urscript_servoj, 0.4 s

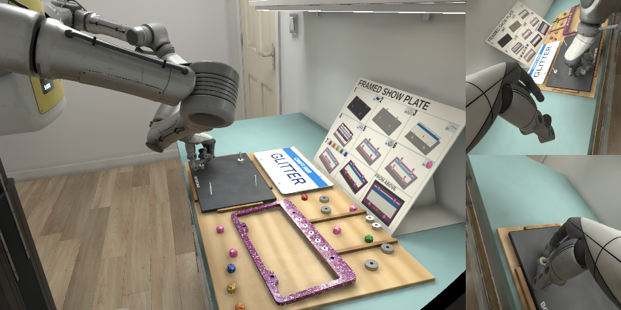R joints 71 12 -107 104 18 -62 96, 452 182 25, 0 0 -100, 76 65 1, 5, tips 17 37 122, 18 68 124, 7 49 68, -11 46 60. L joints -19 93 4 138 82 -40 -2, 430 387 211, 0 0 -100, -71 70 0, 14, tips 16 -29 122, 18 -72 123, 7 -47 80, -11 -43 72. Torso joints 789. Base. Camera 364 -862 500, 17 91 -39, 98 -21 -7
servoj([1.2370, 0.2180, -1.8754, 1.8212, 0.3058, -1.0763, 1.6679]) # right
rq_move(242) # right
set_thumb([0.017, 0.037, 0.122]) # right
set_index([0.018, 0.068, 0.124]) # right
set_middle([0.007, 0.049, 0.068]) # right
set_ring([-0.011, 0.046, 0.060]) # right
servoj([-0.3376, 1.6250, 0.0650, 2.4040, 1.4391, -0.7041, -0.0288]) # left
rq_move(220) # left
set_thumb([0.016, -0.029, 0.122]) # left
set_index([0.018, -0.072, 0.123]) # left
set_middle([0.007, -0.047, 0.080]) # left
set_ring([-0.011, -0.043, 0.072]) # left
set_torso([0.789])
set_base([0.000, 0.000, 0.0000])

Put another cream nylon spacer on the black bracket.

rq_move(219) # right
set_thumb([0.016, 0.030, 0.122]) # right
set_index([0.017, 0.074, 0.124]) # right
set_middle([0.007, 0.048, 0.075]) # right
set_ring([-0.011, 0.044, 0.066]) # right
rq_move(219) # left
set_middle([0.006, -0.047, 0.081]) # left
